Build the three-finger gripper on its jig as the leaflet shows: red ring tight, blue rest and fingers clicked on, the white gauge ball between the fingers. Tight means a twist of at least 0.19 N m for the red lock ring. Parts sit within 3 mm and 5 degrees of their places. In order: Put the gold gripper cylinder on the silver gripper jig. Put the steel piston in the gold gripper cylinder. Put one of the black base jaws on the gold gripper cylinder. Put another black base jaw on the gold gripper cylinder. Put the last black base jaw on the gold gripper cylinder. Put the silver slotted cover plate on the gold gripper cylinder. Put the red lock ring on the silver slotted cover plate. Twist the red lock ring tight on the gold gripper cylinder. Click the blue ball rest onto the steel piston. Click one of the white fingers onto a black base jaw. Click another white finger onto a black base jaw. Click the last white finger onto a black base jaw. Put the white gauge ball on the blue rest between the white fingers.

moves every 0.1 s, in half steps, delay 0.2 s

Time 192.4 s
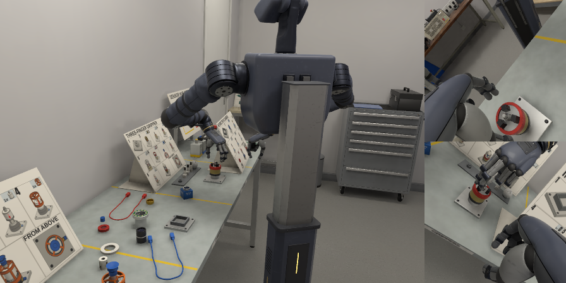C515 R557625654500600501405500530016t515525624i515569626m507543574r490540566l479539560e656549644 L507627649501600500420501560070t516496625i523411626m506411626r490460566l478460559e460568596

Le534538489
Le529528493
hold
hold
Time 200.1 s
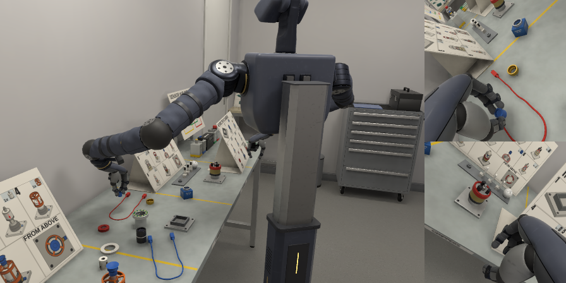C515 R557625654500600501405500530016t515525624i515569626m507543574r490540566l479539560e656549644 L414633557500600499458500409009t515466624i524441625m506442625r490458557l478459551e460560494

L588486593502484500500t501492497i499505498
L589488591502484500500t501491497i499506497m499504498
L591488590500482500500t502490497i499506498
L593490590500482498500l500500499
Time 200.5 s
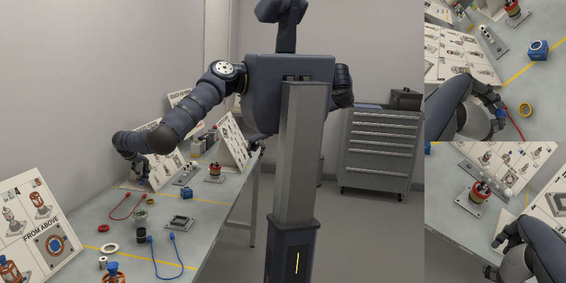C515 R557625654500600501405500530016t515525624i515569626m507543574r490540566l479539560e656549644 L435629580500600500470500405009t515466624i524441625m507442625r490457556l478458551e464564493

L592492588501482498500
L592492588502482500500
L594490586502480500500
L594490586502480500500
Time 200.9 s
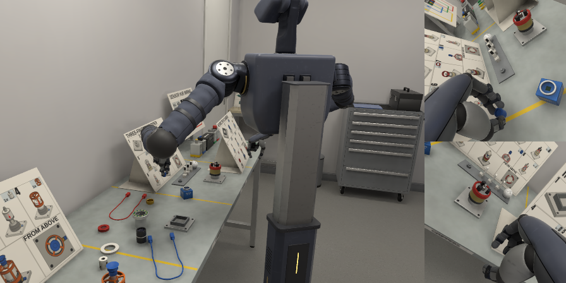C515 R557625654500600501405500530016t515525624i515569626m507543574r490540566l479539560e656549644 L452627597501600499481500402009t516465624i524440626m506442625r490457556l478458551e463569498

L592490586500480500500t500493498m500503499
L592490588500480500500t500494498
L592488588502480500500t500493498e570578598
L592488588502480500500t501491498e580568604
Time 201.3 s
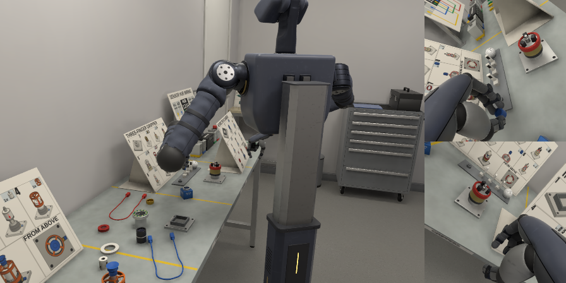C515 R557625654500600501405500530016t515525624i515569626m507543574r490540566l479539560e656549644 L473625616501600500495500400008t516465624i524440626m506442625r490457556l478458551e470585513

L590488587500480500500t501492498e580554606
L582490580500482500500t501493498i499505498m501502499e576538598
L570494571500484500500t501494498e550522584
L554502557500484500500e513506567
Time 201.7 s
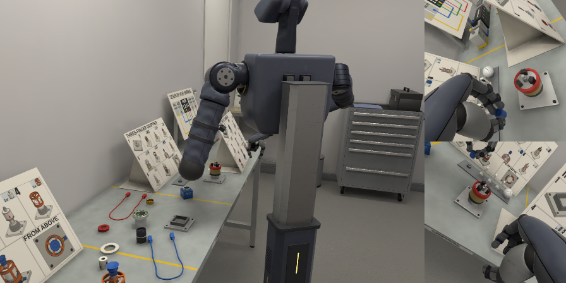C515 R557625654500600501405500530016t515525624i515569626m507543574r490540566l479539560e656549644 L495622637501600501512500401009t515465624i524441626m506442625r490457556l478458551e490602540

L537510542502486500500t501493498e495500547
L523512525502490500500t501491497e494498526
L511508510t501493498i499504499
Ll501500501
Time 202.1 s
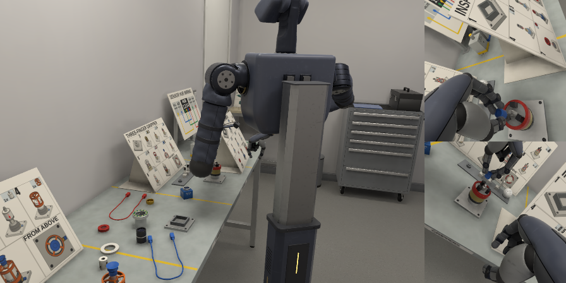C515 R557625654500600501405500530016t515525624i515569626m507543574r490540566l479539560e656549644 L506623648501600501523501403009t515466624i524441625m507442625r490457556l478458551e492602551

L500500498
Li499505498
hold
hold
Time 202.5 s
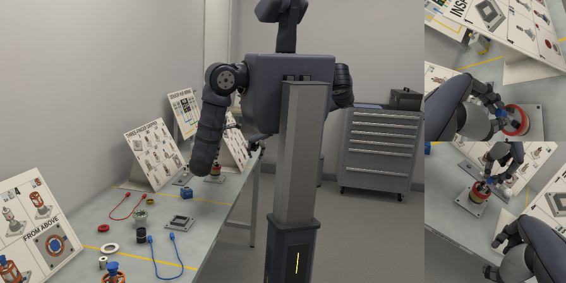C515 R557625654500600501405499530016t515525624i515569626m507543574r490540566l479539560e656549644 L507624649501600501524501403009t515465624i524441625m507442625r490457556l478458551e492602551

hold
L498500500
hold
hold
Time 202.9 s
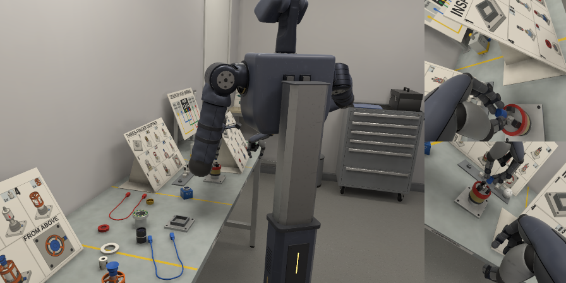C515 R557625654500600501405499530016t515525624i515569626m507543574r490540566l479539560e656549644 L507624649501600501524501403009t515466624i524441625m507442625r490457556l478458551e491602551

hold
L500508498
L498516499
L498520499
L500518498502500500500
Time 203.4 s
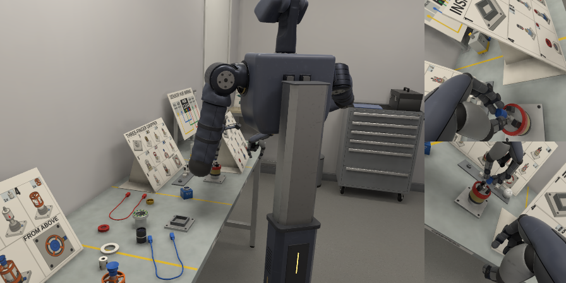C515 R557625654500600501405499530016t515525624i515569626m507543574r490540566l479539560e656549644 L506625649501600501524501403009t515466624i524441625m507442625r490457556l478458551e491602551

L500516498
L500514500t502493498
L500512500
L500510500
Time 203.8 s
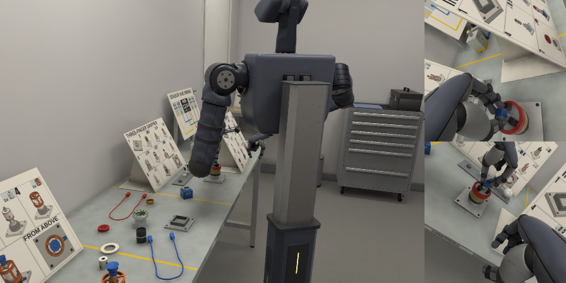C515 R557625654500600501405499530016t515525624i515569626m507543574r490540566l479539560e656549644 L506629649502600502524502403009t515466624i524441625m507442625r490457556l478458551e491602549

L500510500t502492498i499505499
L498506500t502491497i498506498
L498500500t502489497m499503499
L498496500
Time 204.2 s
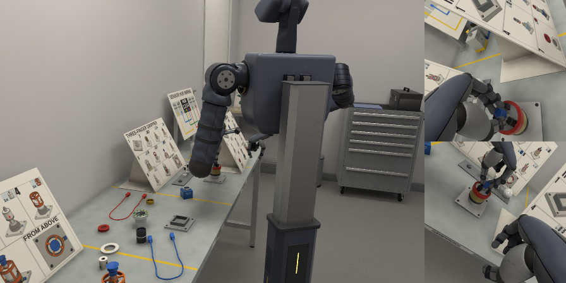C515 R557625654500600501405499530016t515525624i515569626m507543574r490540566l479539560e656549644 L506630649502600502524502403009t515466624i524441625m507442624r490457556l478458551e491602549

L500494500i499507498
L500494500t502490497
hold
hold
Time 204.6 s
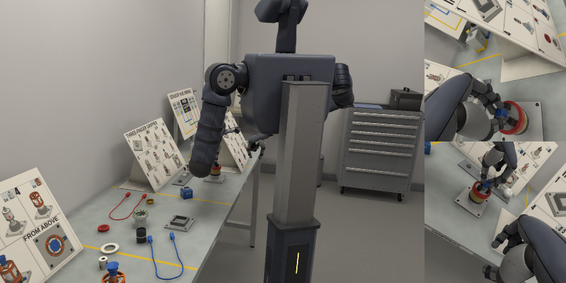C515 R557625654500600501405500530016t515525624i515569626m507543574r490540566l479539560e656549644 L506629649502600502524501403008t516465624i524440625m506442625r490457556l478458551e491602549

hold
hold
L500500500t501493498i499506498m500502499
L500502500t500498500i500502500m500501500
Lt500501500i500499500m500499500
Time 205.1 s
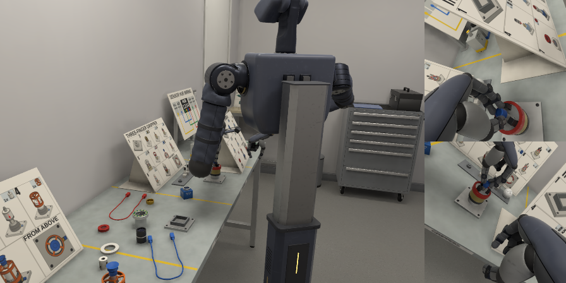C515 R557625654500600501405499530016t515525624i515569626m507543574r490540566l479539560e656549644 L506629649502600502524501403008t516465624i524441625m506442625r490457556l478458551e491602549

Lt500502500i500498500m500498500
L500498498t500503500i500496500m500496500
L500496500t500504500i500495500m500495500
L500490500t500511500i499490500m500488500r500501502l501502502
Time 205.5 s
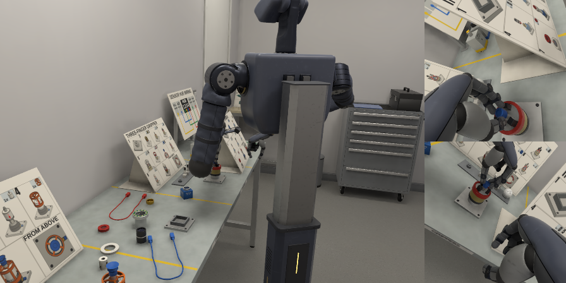C515 R557625654500600501405499530016t515525624i515569626m507543574r490540566l479539560e656549644 L506629649502600502524502403012t515467624i525439626m506441625r490457556l478458551e491602549

L500486500t500509500r500502506l500501502
L500482500t500507500r500501504l501502505
L500480500l500501504
L500470500r500500502
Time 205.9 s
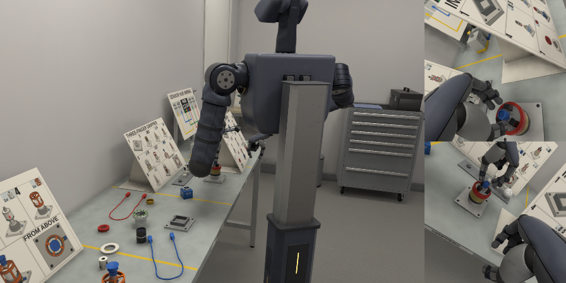C515 R557625654500600501405499530016t515525624i515569626m507543574r490540566l479539560e656549644 L506627649502600502524502403030t515476624i524430626m506431625r490458559l478459553e491602549

L500464498l500500502
L500474500r500500502
L500490500m501500500r500500502l500500502
Lr500500502
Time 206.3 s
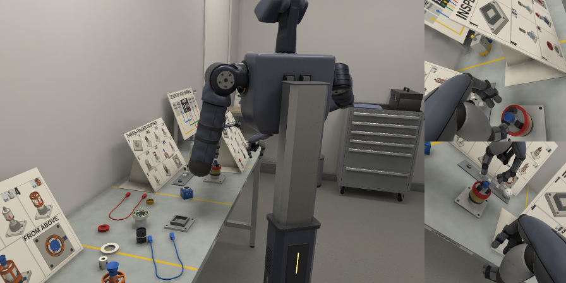C515 R557625654500600501405499530016t515525624i515569626m507543574r490540566l479539560e656549644 L506621649502600502524502403035t515478624i524428626m506428625r490459562l478460557e491602552

Lr500500502
Ll501500501
Lt500504501i500495501m499504498
L500500500t500514502i498484502m498516487
Lt500524501i496473500m499526469r500501501
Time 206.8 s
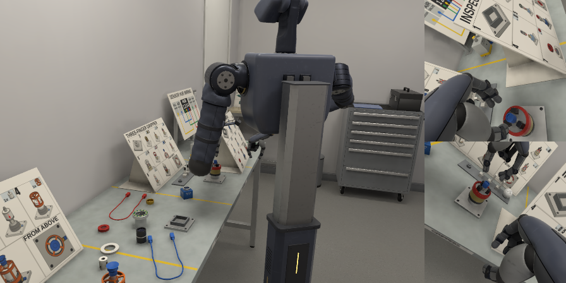C515 R557625654500600501405499530016t515525624i515569626m507543574r490540566l479539560e656549644 L506620649502600502524502403035t515478624i524428626m507428625r490459565l478461559e491602552

Lt500528498i495476498m500523460
Lt500521497i494482496m501512467
Lt500512497i495491497
Lm501502493
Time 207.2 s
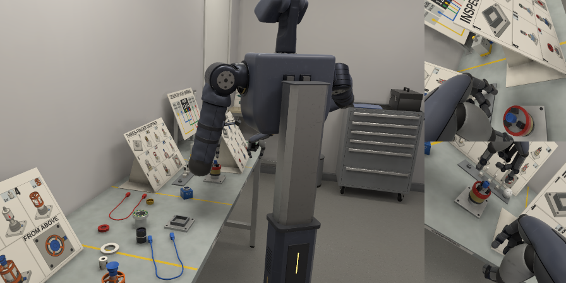C515 R557625654500600501405499530016t515525624i515569626m507543574r490540566l479539560e656549644 L506620649502600502524501403056t515500626i520403627m505454595r490460566l479461559e491602552

Lm500500495
Lm500499496
hold
hold
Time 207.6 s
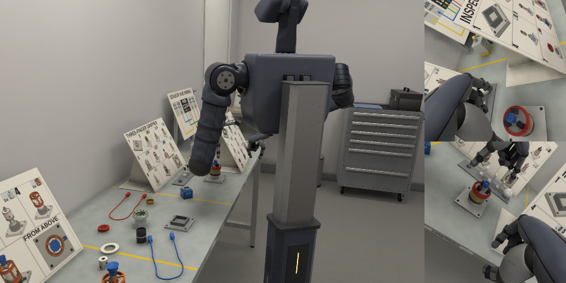C515 R557625654500600501405499530016t515525624i515569626m507543574r490540566l479539560e656549644 L506620649502600502524502403071t515512623i515395624m506458577r490460566l479461559e491602552

hold
hold
L484504502498514500500t500494502i500506502
L466508503498530500500t500484502i500517502
L453508504500544500500t500484501i500517501
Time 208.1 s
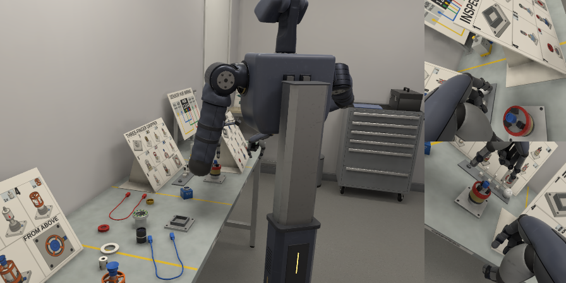C515 R557625654500600501405499530016t515525624i515569626m507543574r490540566l479539560e656549644 L506620649502600502523501403071t515512623i515395624m506456574r490460566l479461559e491602552

L450508505500554500500
L454508505500562500500t500492499i500510499
L458506506500566500500t500487500i500513500
L460504506500566500500t500486500i500513500
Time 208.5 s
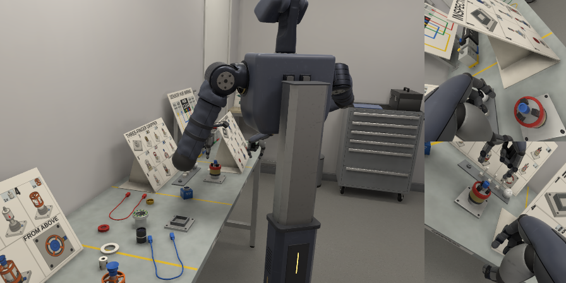C515 R557625654500600501405499530016t515525624i515569626m507543574r490540566l479539560e656549644 L495622650501600500482500402044t515495624i515414625m506456574r490460566l479461559e471595552

L460502506501566498500t500488500i500510500
L460502506501566498500t500492500i500504500
L462504505500566500500t500499500i500503500
L464504503500566500500t500498500e479474549
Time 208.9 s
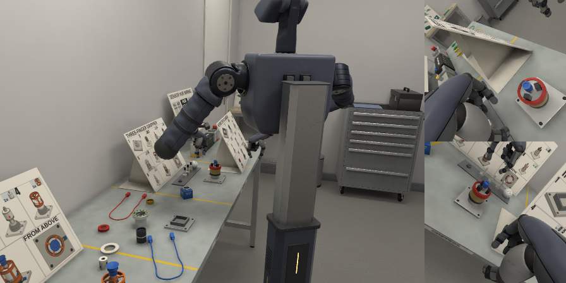C515 R557625654500600501405499530016t515525624i515569626m507543574r490540566l479539560e656549644 L488623651501600500442501418024t515481624i515427625m506456574r490460566l479461559e459587555

L464504503500568500500i500503500
L464506503500568500500t500494499i500507499m500500498r500500498l500500499
L464506503500566500500t500499500i500501500m500500501r501500500l500501500
L463510501500566500500t500494499i500504499m500500499r500500499l500500499
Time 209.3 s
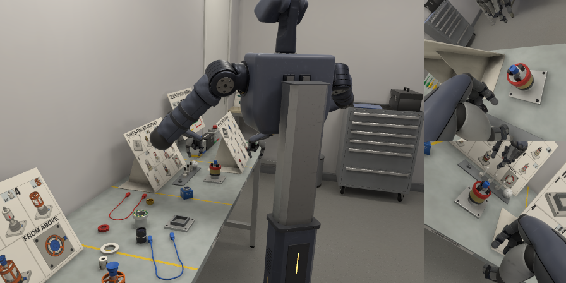C515 R557625654500600501405499530016t515525624i515569626m507543574r490540566l479539560e656549644 L480624652501600500410500456021t515479624i515429625m506456574r490460566l479461559e453581565

L463512499500564500500t500501501i500497501m500500501r500500501l500500501
L469516500500556500500t500501500
L475518500500546502500m500500501
L483520498500536502500
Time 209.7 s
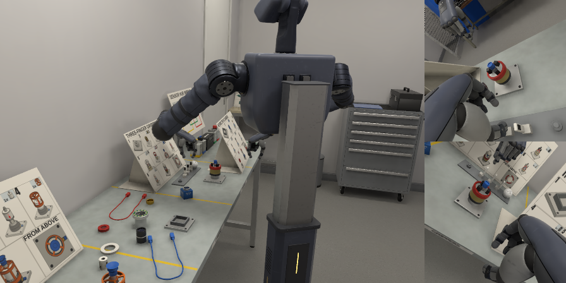C515 R557625654500600501405500530016t515525624i515569626m507543574r490540566l479539560e656549644 L472626652501600500400501503016t515475624i516431625m506457573r490460566l478461559e453575578

L489520499500528502500
L496514499
L500504498500504500500
hold
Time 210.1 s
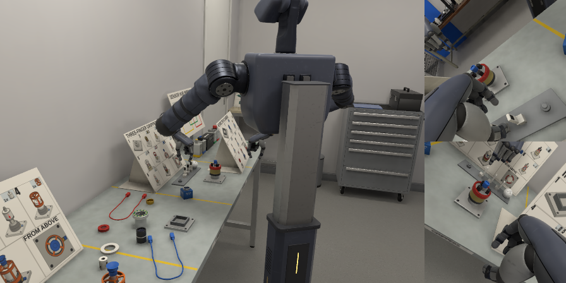C515 R557625654500600501405499530016t515525624i515569626m507543574r490540566l479539560e656549644 L469631652500600500404500528019t515477624i516429626m506457574r490460566l478461560e455572587

L500500500
hold
L500502502
L500520502
L500538502
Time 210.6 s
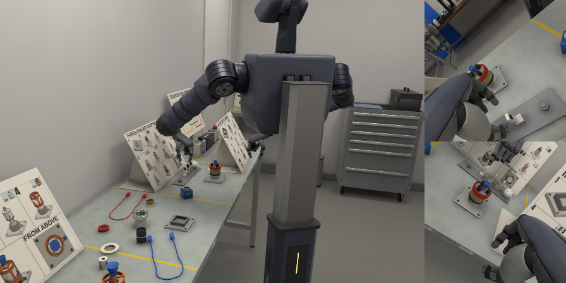C515 R557625654500600501405499530016t515525624i515569626m507543574r490540566l479539560e656549644 L469631652500600500404500528019t515477624i516429626m506457574r490460566l478461560e456572587

L500540500
L498534500
L500528500
L500522500
